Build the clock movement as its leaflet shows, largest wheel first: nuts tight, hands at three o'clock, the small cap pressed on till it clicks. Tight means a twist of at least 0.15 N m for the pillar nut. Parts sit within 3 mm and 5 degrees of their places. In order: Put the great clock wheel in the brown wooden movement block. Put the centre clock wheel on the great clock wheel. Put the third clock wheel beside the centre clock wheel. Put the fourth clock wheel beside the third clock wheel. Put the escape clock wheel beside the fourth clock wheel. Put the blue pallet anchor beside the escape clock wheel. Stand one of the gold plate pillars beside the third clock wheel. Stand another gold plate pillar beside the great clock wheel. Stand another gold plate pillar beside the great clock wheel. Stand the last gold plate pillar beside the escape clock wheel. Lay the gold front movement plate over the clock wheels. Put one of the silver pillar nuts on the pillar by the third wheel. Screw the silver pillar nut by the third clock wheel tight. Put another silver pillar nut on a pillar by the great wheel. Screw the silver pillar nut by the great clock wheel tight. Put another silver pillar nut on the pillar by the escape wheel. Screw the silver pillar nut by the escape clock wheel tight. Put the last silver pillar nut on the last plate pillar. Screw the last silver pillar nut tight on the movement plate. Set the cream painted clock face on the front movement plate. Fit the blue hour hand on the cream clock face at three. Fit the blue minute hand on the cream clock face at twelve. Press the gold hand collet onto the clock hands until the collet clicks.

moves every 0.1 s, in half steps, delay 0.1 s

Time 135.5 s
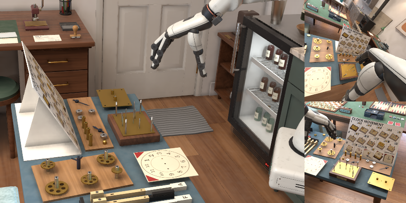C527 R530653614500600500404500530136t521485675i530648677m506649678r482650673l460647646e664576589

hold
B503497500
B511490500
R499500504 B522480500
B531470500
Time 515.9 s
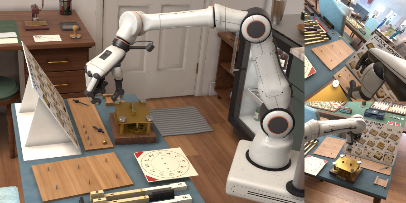C527 R470694623503600493425498434027t523530659i524594657m509562605r486557594l470556584e592621639

R486516518495464497500t501510498
R486518518495464497500t499496501i500499499
R490520517497464497500t500499499i501495498m500500498r500500498l501500499
R492524518497466497500t501502500i500499500m500500501r499500500l500499501
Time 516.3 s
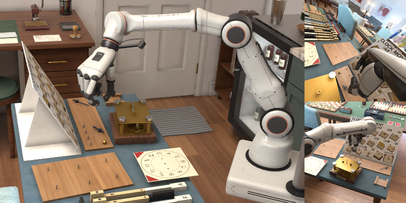C527 R467697626506599492442496418015t524540655i525591657m509562605r486557594l470556584e578629643

R496528517497466497500t501507500
R498530515497466497500t501505499i500498500m499500500r500500499l501500500
R501532514497464497500t500502500i499501500m499500500r501500500l501500500
R503532514499468494500
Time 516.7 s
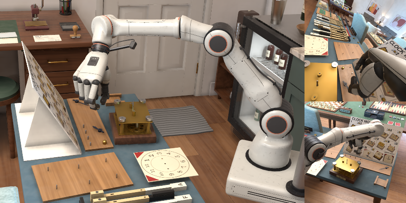C527 R465704630510599492469495405012t525542655i525590656m509562605r485557594l470555585e565639647

R504532509499480496500m500500501r500500501
R503532503i500501500
R504524501
R502516500
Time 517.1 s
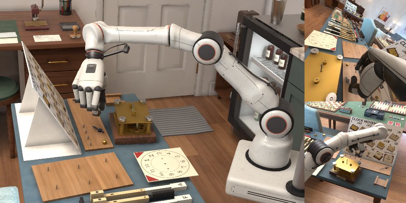C527 R465710632512599493485494401012t524543655i525591656m509562605r486557594l470555584e558647649

hold
hold
hold
R502498501
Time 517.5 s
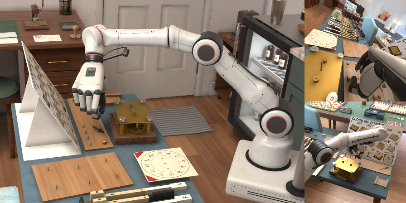C527 R465713632513599493485495401012t524543655i525591656m509562605r486557594l470555585e558647649

hold
hold
R502498501
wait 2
R503508503500502500500
R503520503500504500500
R503530503500504500500
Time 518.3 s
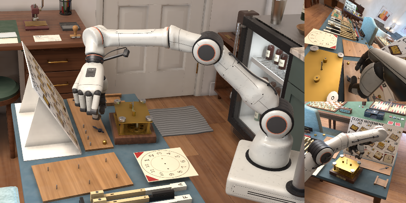C527 R465714633513599493484495401012t524543655i525591656m509562605r486557594l470555585e558647649

R503532503
R503534503
R500534502
R502532500
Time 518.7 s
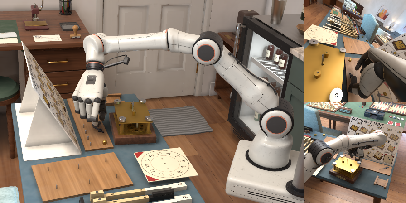C527 R465722633513599492482495402012t524543655i525591656m509562605r486557594l470555585e558647649

R502532500
R502526501
R502522501
hold
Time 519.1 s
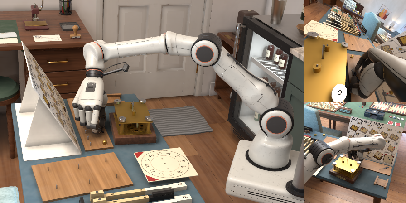C527 R465729633513599493482495402012t524543655i525591656m509562605r486557594l470555585e557649650

R502502500
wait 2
R502494501
R502484501
R502468500
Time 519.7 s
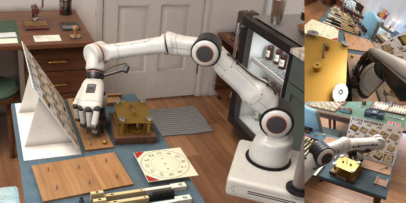C527 R465730633513599493482495402012t524543654i525591656m509562605r486557594l470555585e557649650

R500456502500502500500
R492448510500512500500
R485448522500522500500
R489452538500528500500
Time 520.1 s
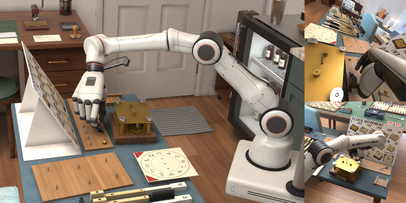C527 R465723633513599492481495402013t524542655i525591656m509562605r486557594l470555585e558647650

R496462550500530500500
R510476557500530500500
R520488555500528502500
R526496537500520502500
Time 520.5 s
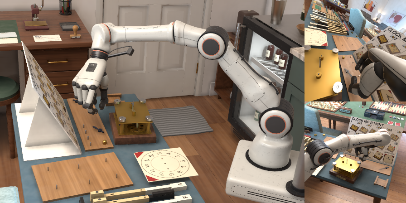C527 R463714642512599490460495408013t524542655i525591656m509562605r486557594l470555585e564642653

R525500516500512502500
R516502504
R506498500
hold
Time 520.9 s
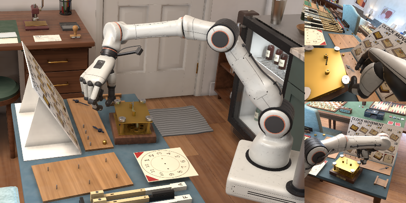C527 R467714649509599488448495415013t524542655i525591656m509562605r486557594l470555585e571636654

hold
hold
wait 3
R500496500
hold
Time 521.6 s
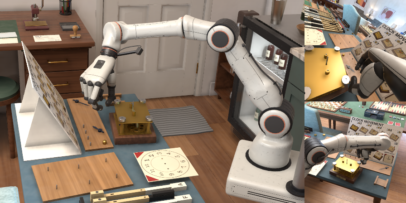C527 R467713649509599489449495414013t524542655i525591656m509562605r486557594l470555585e571636654

R502498500
hold
R502494500
R501484498500496502500
R500476484501488504500
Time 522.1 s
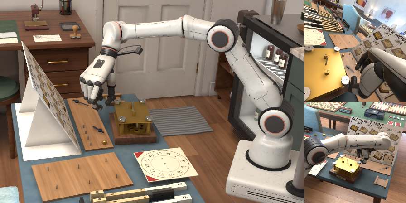C527 R467713648509599489449495414013t524542655i525591656m509562605r486557594l470555585e570636653

R499472463503480505500
R498484449504474507500
R496502443504470509500
R496528450502470510500
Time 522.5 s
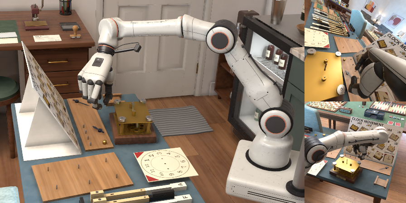C527 R466708642506599492461495408013t524542655i525591656m509562605r486557594l470555585e569636651

R497544462502470510500
R501544479502476508500
R501534489500484506500
R501518498
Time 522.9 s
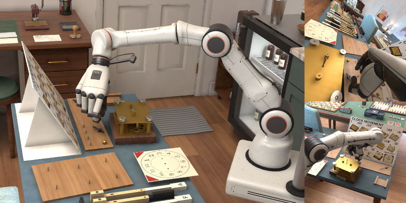C527 R465718633500600495484496401013t524542655i525591656m509562605r486557594l470555585e565639648

R502506501
hold
R502498501
hold
R502504501
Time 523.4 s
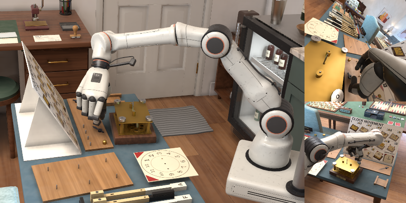C527 R465719633500600495485495401013t524542655i525591656m509562605r486557594l470555585e565640648

R502512501500504500500
R502520501500506500500
R502522501
R502526501
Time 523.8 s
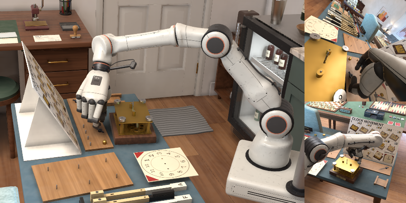C527 R465723633500600495482495402013t524542655i525591656m509562605r486557594l470555585e565640648

R502528500
R502524500
R502520501
R502512501
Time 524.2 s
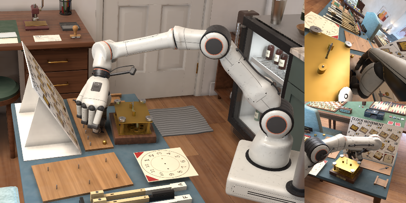C527 R465729633500600495482495402013t524542655i525591656m509562605r486557594l470555585e564641648

R502504501
hold
hold
Rt500505500i500495500
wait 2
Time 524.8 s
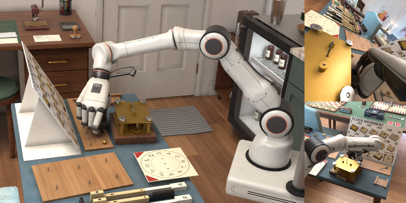C527 R465730633500600495482495402012t524543654i525591656m509562605r486557594l470555585e564641648

Ri501495500
hold
Rt500501500i501495500
Rt500502500i500495500
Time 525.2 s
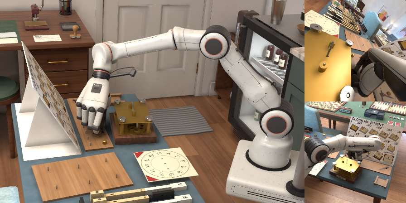C527 R465730633500600495482495402004t524548654i526585656m509561605r486557594l470555585e564641648

Rt500503500i500495500
Rt500499500i499500500
Rt500502499i500498499m500500499r500500498l500500499
Rt501504498i501496497m500500495r500500496l500500496
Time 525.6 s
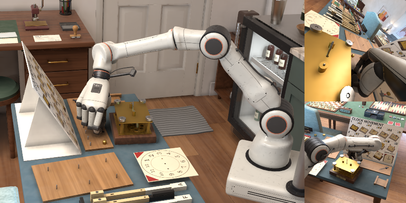C527 R465730633500600495482495402001t524549654i526581657m509561605r486557594l470555585e564641648

Rt501506498i501495497r500500496l501500496
Rt501505498m500500495r500500496l501501496
Rt501506498i501495498m500500495r500500496l501501496
R502498500r500500496
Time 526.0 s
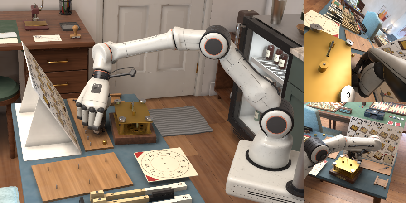C527 R465730633500600495482495402000t524550653i526581655m509561600r486557590l470555580e564641648

Rm500500496r500501496l500501497
Rm500500496r500501496l500501497
hold
Rm500500496r499501496l500501497
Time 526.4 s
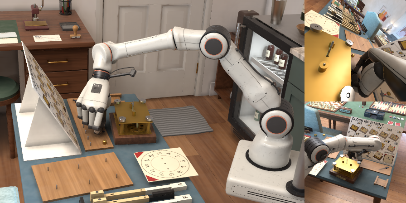C527 R465730633500600495482495402000t524550654i526580655m509562595r486558585l470557576e564641648

hold
Rt501506498m500501497r499501497l500501498
R502496500
R502492500m500502498r500502499l500501499
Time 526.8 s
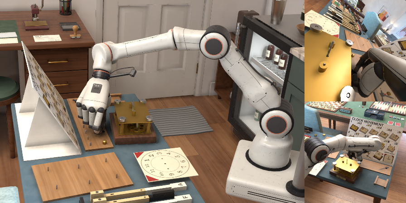C527 R465730633500600495482495402000t524550654i526580655m509562591r486558581l469558573e564641648

R502488501
R502482501
R502480501
R502484501
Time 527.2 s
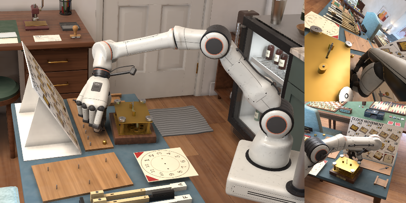C527 R465728633500600495482495402001t525550654i526580656m509564589r486560580l469559572e564640648

hold
R502496500
hold
hold
R498494509500502500500
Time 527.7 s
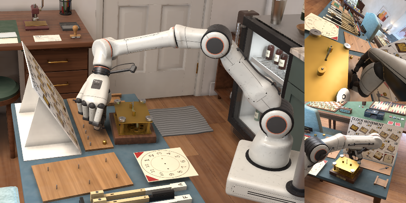C527 R465726633500600495482495402001t525550654i526580656m509564589r486560580l469559572e564640648

R492490518500504500500
R483490537500510500500
R473492556500514500500
R464494571500518500500
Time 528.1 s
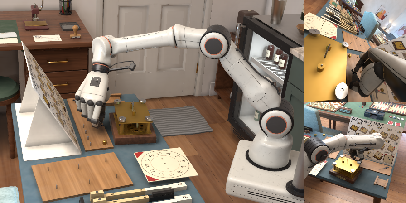C527 R463724637500600495479495402001t525550654i526580656m509564589r486560580l469559572e564641650

R460498578500520502500
R461502576500520502500
R467504566500518502500
R477506547500512502500
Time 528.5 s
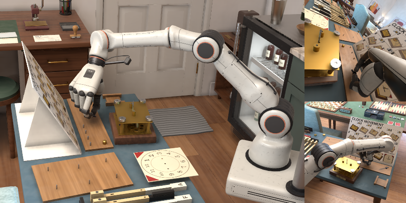C527 R454724653500600495465495406001t525550654i526580656m509564589r486560580l469559572e559649657

R488506526500506502500
R497504511
hold
hold
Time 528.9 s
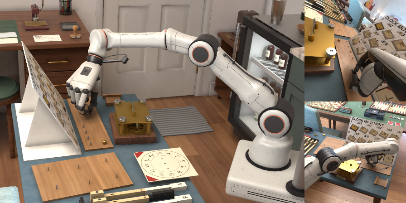C527 R451726660499600494460494409001t525550654i526580656m509564589r486560580l469559572e557653660

hold
R500500500498498492500
R498504500496496484500
R498512500496496484500
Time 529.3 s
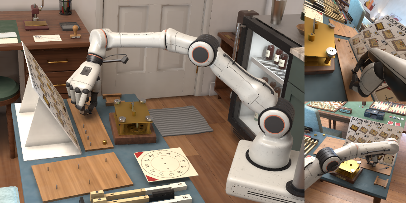C527 R451726660501600494460495408001t525550654i526580656m509564589r486560580l469559572e555655661

R500516500497498486500
R502514500
R502514500499500496500
hold
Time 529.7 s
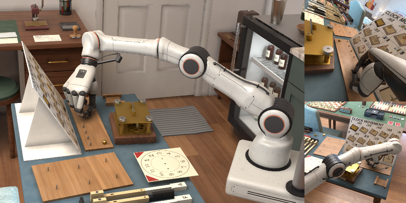C527 R450729660510599492461497408001t525550654i526580656m509564589r486560580l469559572e549667662

hold
hold
Rt500503499i500497499
Rt500499500i500499500
Ri500501500
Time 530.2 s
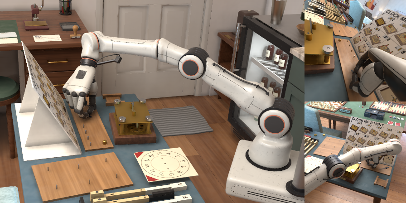C527 R451729660511599492461497408000t525550654i526581656m509564589r486560580l469559572e549668662

Rt500498500i500502500
Rt500498500i500503500
Rt500497500i500503500
Rt500493500i499508500m500499506r500499502l501498504
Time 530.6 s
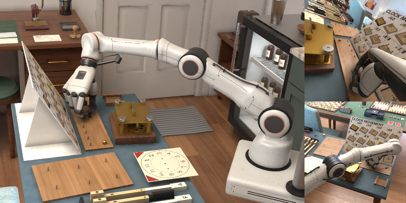C527 R451730660511599492461497408003t524549654i526582656m509564589r486560580l469559572e549668662

Rt500494501m500499508r500497509l500498504
Rt500496501m500499508l501497508
Rm500500509r500499505l500499505
Rt500499501m500500508r500500503l501500504
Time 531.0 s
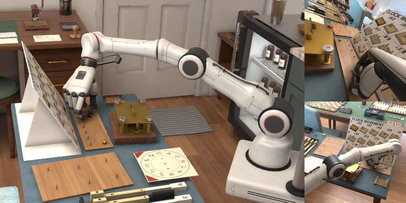C527 R451730660511599492461497408012t524543654i525590656m509563596r486557587l469557577e549668662

Rm500499507r500500503l501500502
Rm500500503l501500502
Rt500499501r500500503l500500502
Rm500500501r500500503l500500502
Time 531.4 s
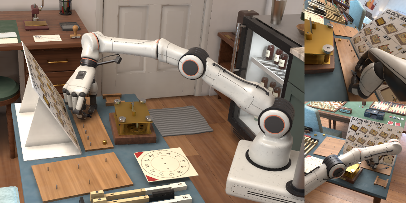C527 R451730660511599492461497408013t524543654i525591656m509562605r486557592l470556582e549668662

hold
Rl501499502
R502496500t500498501
R502490500
R502480500
R504470499t500501500
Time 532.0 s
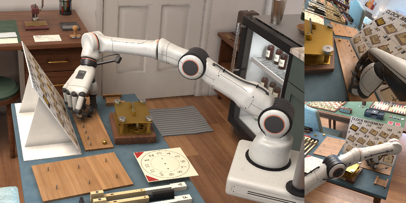C527 R451729660511599492461497408014t524541655i525591656m509562605r486557594l470555585e549668662

R509450496500504500500
R516434488500510500500
R529426474500512502500t500501499
R538436462500512502500
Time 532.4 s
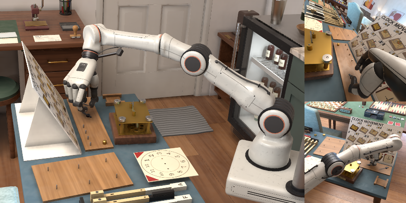C527 R452719659510599491458497409013t524542655i525591656m509562605r486557594l470555585e552661661

R546440453502514501500
R553448448502516501500
R559454440500518502500
R566462436500520502500
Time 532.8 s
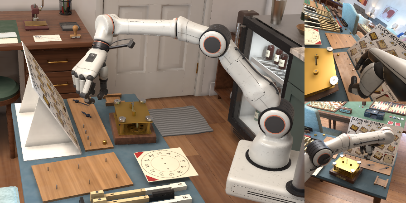C527 R459708650509599492450497414012t524543654i525591656m509562606r486557594l470555585e567639653

R571466429502520501500
R574472426502522501500
R578478423502522501500
R580484422502522501500
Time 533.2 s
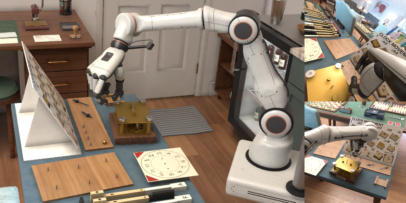C527 R475700633505600492435497424012t524543654i525591656m509562606r486557594l470555585e589623643

R576488423502522500500
R577494421500524500500
R577498421502524501500
R578502423502522501500
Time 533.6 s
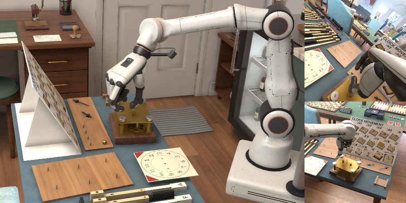C527 R492698616503600493422498437012t524543654i525591656m509562606r486557594l470555585e613615635

R578506423502520500500
R576514423502520500500
R574520424502520501500
R569528429500520500500
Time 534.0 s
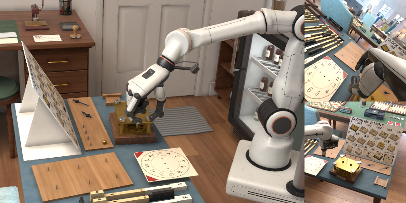C527 R508700599501600495413498451012t524543654i525591656m509562606r486557594l470555585e634615635

R564534435500518500500
R554546445500516500500
R546556453500514500500
R528550472500510498500
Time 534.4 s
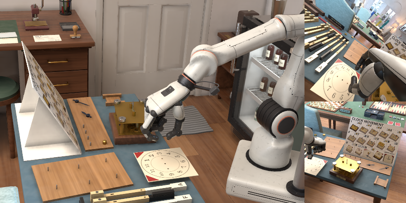C527 R522707585499600496407498464012t524543654i525591656m509562606r486557594l470555585e644617641

R512534489500506498500
R503518497
hold
hold
